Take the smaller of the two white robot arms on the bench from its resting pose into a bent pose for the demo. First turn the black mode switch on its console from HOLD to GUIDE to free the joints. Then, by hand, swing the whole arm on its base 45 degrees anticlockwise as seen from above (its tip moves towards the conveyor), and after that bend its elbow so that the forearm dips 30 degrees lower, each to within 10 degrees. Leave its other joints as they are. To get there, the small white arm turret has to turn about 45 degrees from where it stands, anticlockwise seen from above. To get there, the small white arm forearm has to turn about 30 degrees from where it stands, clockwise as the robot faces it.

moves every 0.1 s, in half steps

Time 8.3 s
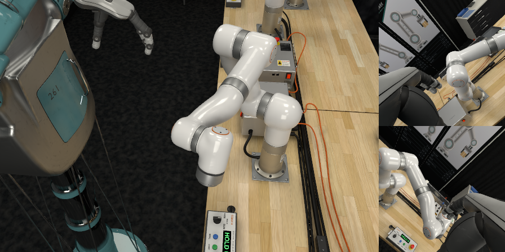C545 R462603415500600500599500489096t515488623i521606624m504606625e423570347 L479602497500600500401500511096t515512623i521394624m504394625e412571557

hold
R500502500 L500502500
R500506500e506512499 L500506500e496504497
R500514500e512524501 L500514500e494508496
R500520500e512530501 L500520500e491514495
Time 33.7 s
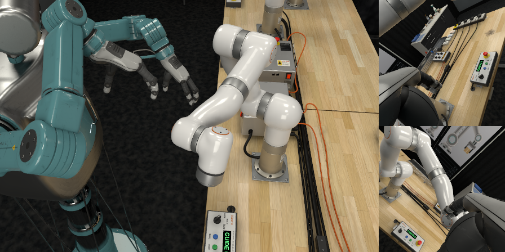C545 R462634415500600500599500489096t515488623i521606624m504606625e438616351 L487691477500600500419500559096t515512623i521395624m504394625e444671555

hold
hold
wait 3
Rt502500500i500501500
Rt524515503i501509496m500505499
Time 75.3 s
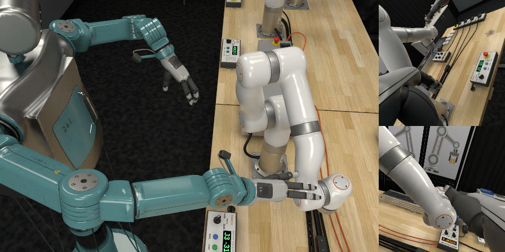C545 R551694380527585546596480480030t555604574i527643597m504653602e445647346 L487691478500600500419500559096t515512623i521395624m504394625e444670555

R455486480e466458454
R449488483493500499500e467450460
R446492484487500500500e464452464
R443494488482500500500e462466463
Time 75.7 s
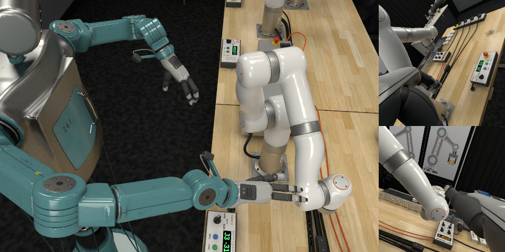C545 R541691376528587541596478481030t555604574i527643597m504653602e438637337 L487691478500600500419500559096t515512623i521395624m504394625e444671555

R442496486477502498500e461480461
R442496486474504497500
R442494486475502499500
R443496488477502498500
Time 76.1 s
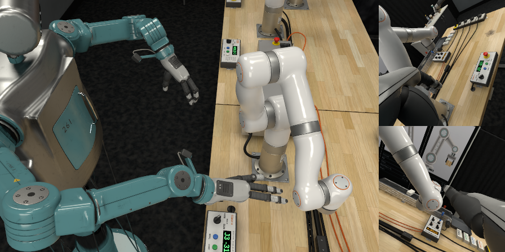C545 R528690373531592525595473483030t555604574i527643597m504653602e429634329 L487691477500600500419500559096t515512623i521395624m504394625e444671555

R446498489477502498500
R448496490477502498500
R450498489479502499500
R454498489481502498500
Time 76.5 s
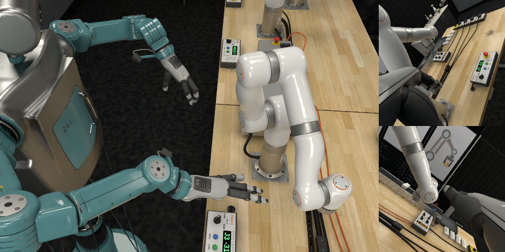C545 R517689370533594509594468486030t555604574i527643597m504653602e423633324 L487691478500600500419500559096t515512623i521395624m504394625e444671555

R458500492482502500500
R465500493485500501500
R471500494487500500500
R482502495
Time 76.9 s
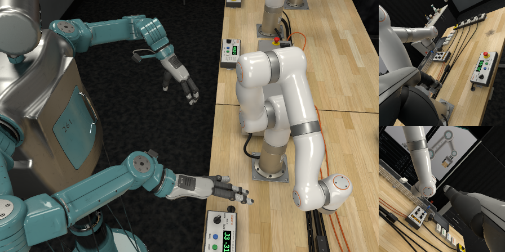C545 R509689367534594498593466490030t555604574i527643597m504653602e419633321 L487691478500600500419500559096t515512623i521395624m504394625e444671555

hold
hold
hold
hold
